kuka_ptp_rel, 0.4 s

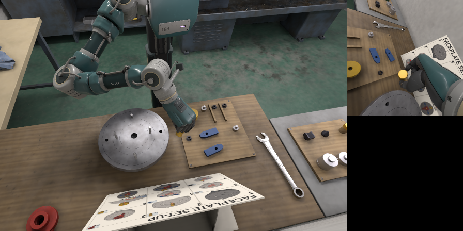R joints 53 46 -51 121 55 -79 23, 500 -76 144, 2 -6 -100, 79 61 -2, 13, tips 13 26 124, 15 64 126, 7 45 62, -11 43 56, -22 42 50. Torso joints 748. Base. Camera 839 -230 734, -55 19 -82, 30 95 2

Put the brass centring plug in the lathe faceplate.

PTP_REL {A1 -7.95, A2 14.65, A3 10.75, A4 -3.63, A5 24.65, A6 8.79, A7 -9.51}
GRIP(0.4)
SET_thumb({thumb_x 1.4, thumb_y -0.7, thumb_z 0.8})
